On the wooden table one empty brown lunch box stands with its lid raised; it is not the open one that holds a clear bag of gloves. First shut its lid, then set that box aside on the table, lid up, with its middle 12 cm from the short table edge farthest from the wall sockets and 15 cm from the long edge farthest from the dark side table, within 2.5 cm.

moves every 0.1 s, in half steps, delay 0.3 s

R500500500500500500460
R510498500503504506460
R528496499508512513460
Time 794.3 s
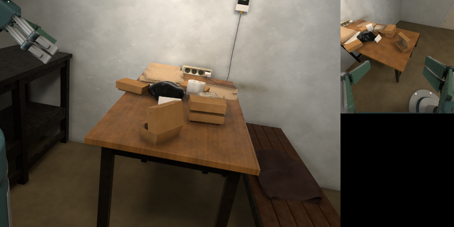C521 R412554483576559527532503405164e391386385

R550494497513518518460
R562494497516522524460
R568492496521526527460
R570490496523528527460
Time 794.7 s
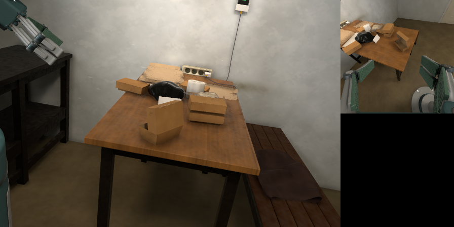C521 R416553484574563525525509404136e393386382

R568490496524528524460
R568490496524530522460
R569490498526530522460
R571490498526532522460
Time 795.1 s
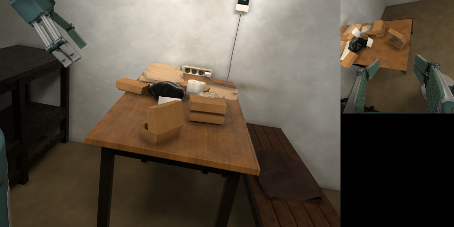C521 R432552483564575519500525403104e400385366

R568490496526534520460
R569490498528534520461
R570490496528534520500
R572490496528536520500
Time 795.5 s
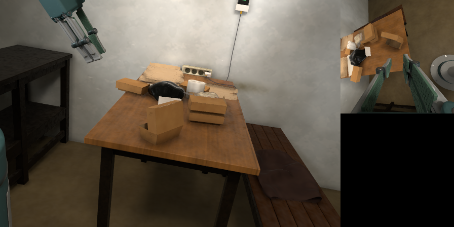C521 R447550483553583518470538412028e400385354

R573492500529540517500
R575490497532542519500
R577490497532544519500
R581490496532546519500
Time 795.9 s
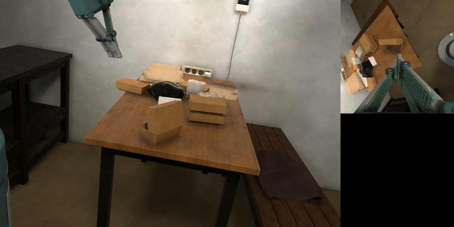C521 R462548483542588522441545433000e395386348

R581490500534548519500
R581488498534548519500
R581488498536548518500
R581490498535548516500
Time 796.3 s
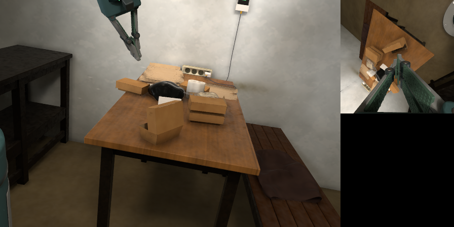C521 R479546483534589530416543468000e392386350

R579490499533550517500
R579488499533550515500
R579488499535548514500
R575490499535548514500
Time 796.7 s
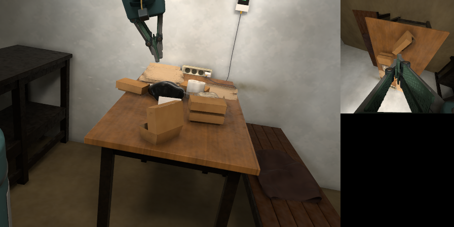C521 R497543483532585541405531511000e392385355

R571492498533544513500
R557494498526536508500
R540496497519526505500
R520496501510514500500
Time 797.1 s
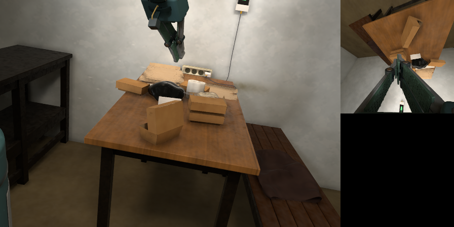C521 R514541483537578550413510549000e396385362

hold
R500500500500502498500
hold
hold
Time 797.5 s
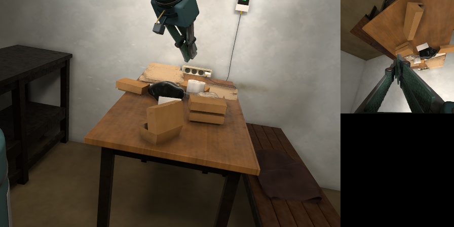C521 R521540483541574553421499562000e399385365

R500506500e500506500
R500516500e500516500
R500530500e498530498
R500540500e500540500
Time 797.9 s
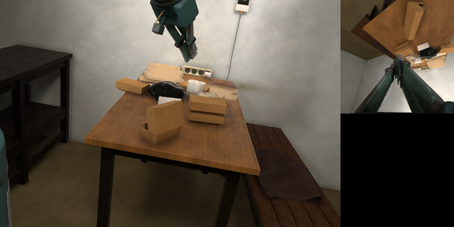C521 R521540483542574553422500562000e399385365

R500550500e505544503
R498550500e507542505
R500544500e502540502
R500540498e500540500
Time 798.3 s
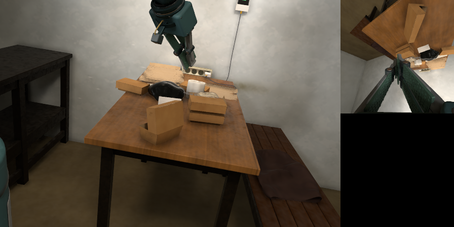C521 R521548483542574553422500562000e400391365

R500540500e500540500
R500540500e500540500
R500540500e500540500
R500540500e500540500
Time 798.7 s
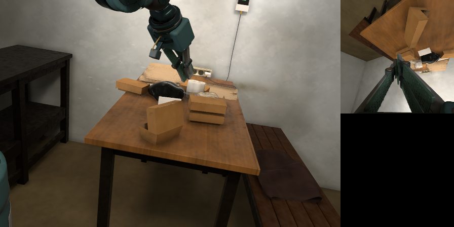C521 R521558483542573553422500562000e400400366

R500540500e500540500
R500538500e498540498
R500538500e498540498
R500538500e498540498
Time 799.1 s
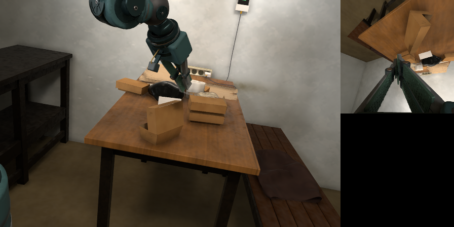C521 R521567483542573553422500562000e401409366

R500540500e500540500
R500536500e495540497
R500526500e488540490
R498512498e490524491
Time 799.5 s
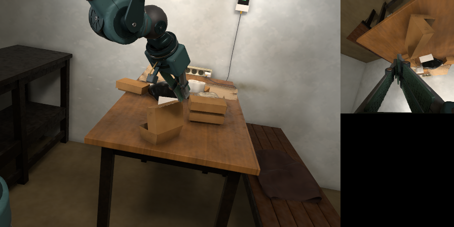C521 R521575483542574553422500562000e400418366

hold
hold
R502502502
hold
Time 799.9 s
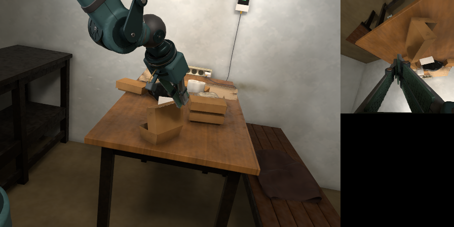C521 R521580483542574553422500562000e399425364

hold
R498504511
R494508525500502500500
R489514544
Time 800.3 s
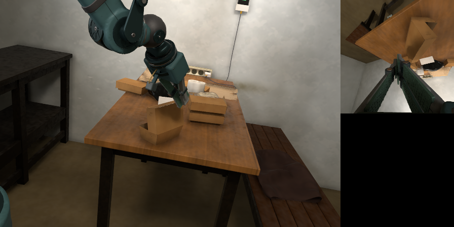C521 R521580483542574553422500562000e399425365

R485516555500502500500
R481520554
R475522541
R471528531500500502500
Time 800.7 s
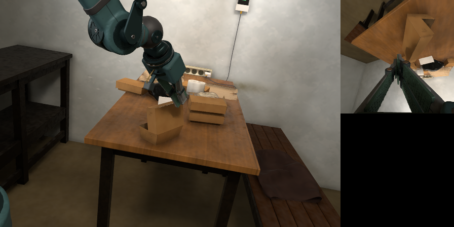C521 R519582490543573552423500564000e402425368

R468532528
R472536525
R475540520
R478544516
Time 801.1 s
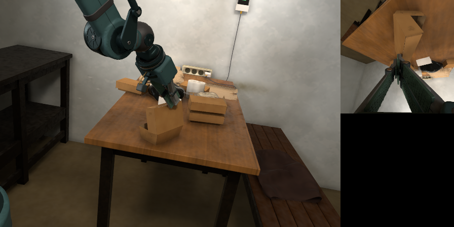C521 R513588499544573552424501565000e408425374

R482546513
R488544512
R491538508
R494530503
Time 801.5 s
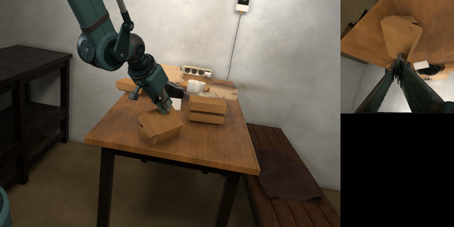C521 R508597503544573552424500565000e413427383

R498520500
R500514500
R500512500498500502540
R500508500500500502540
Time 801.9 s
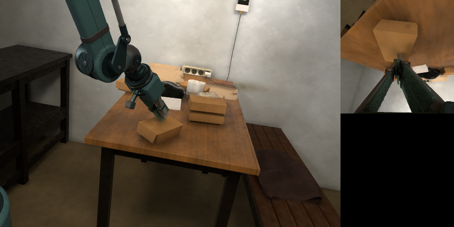C521 R506605504544573552423500564000e419429392

R500498500503500504540
R499494496503500506540
R501490492505500507540
R500490488505498507540
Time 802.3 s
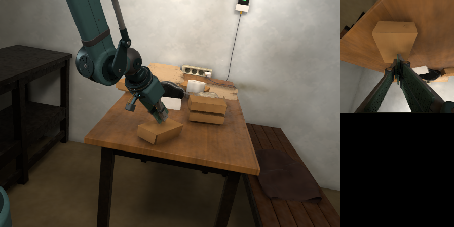C521 R506606504543573553423499564000e421429394

R498492486505500505540
R498494490505500503540
R499498496502500502540
R500500500500500500540
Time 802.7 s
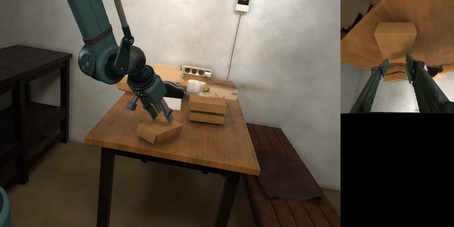C521 R506604502539574555423493564064e420428391

R498500500500500498526
hold
R500502502500500500500
R500516500
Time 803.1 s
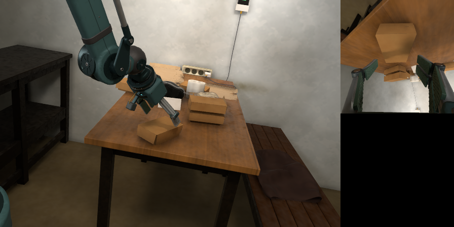C521 R506604501538573556423491564136e420428389

R500534498
R502546498
R500552500498498500472
R500548500
